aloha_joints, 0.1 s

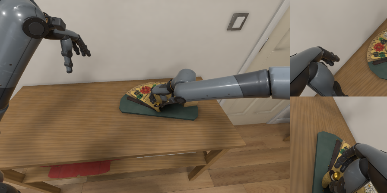R joints 95 48 -109 103 82 -21 20, 585 11 83, 3 -1 -100, 48 88 0, 32, tips 17 22 124, 26 71 125, 6 71 125, -13 40 67. L joints 30 62 7 127 63 -106 37, 515 320 345, 0 0 -100, -100 0 0, 96, tips 17 13 122, 29 -106 123, 6 -107 125, -18 -107 121. Torso joints 648. Base. Head 8 45. Camera 130 13 585, 70 10 -71, 14 -99 0
[0.529, 1.085, 0.117, 2.211, 1.104, -1.855, 0.653, 1.00, 0.017, 0.013, 0.122, 0.029, -0.106, 0.123, 0.006, -0.107, 0.125, -0.018, -0.107, 0.121, 1.664, 0.844, -1.899, 1.799, 1.428, -0.365, 0.341, 0.34, 0.017, 0.022, 0.124, 0.026, 0.071, 0.125, 0.006, 0.071, 0.125, -0.013, 0.040, 0.067, 0.648, 0.000, 0.000, 0.000, 0.145, 0.791]

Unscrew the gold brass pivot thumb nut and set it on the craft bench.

[0.523, 1.084, 0.118, 2.213, 1.101, -1.852, 0.652, 1.00, 0.017, 0.013, 0.122, 0.029, -0.106, 0.123, 0.006, -0.107, 0.125, -0.018, -0.107, 0.121, 1.545, 0.871, -1.818, 1.847, 1.005, -0.496, 0.828, 0.34, 0.017, 0.022, 0.124, 0.026, 0.071, 0.125, 0.006, 0.072, 0.125, -0.013, 0.041, 0.066, 0.650, 0.000, 0.000, 0.000, 0.145, 0.791]
